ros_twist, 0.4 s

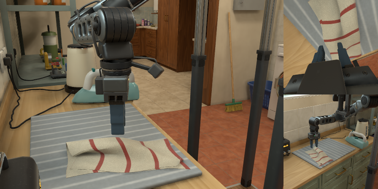R 642 273 120, 0 0 -100, -35 -94 0, 36. Camera 795 807 370, -35 -89 -30, -93 37 0

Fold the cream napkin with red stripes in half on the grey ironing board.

twist: {linear: {x: 0.178, y: -0.062, z: -0.033}, angular: {x: 0.00, y: 0.01, z: -0.09}}
gripper: {position: 0.036}
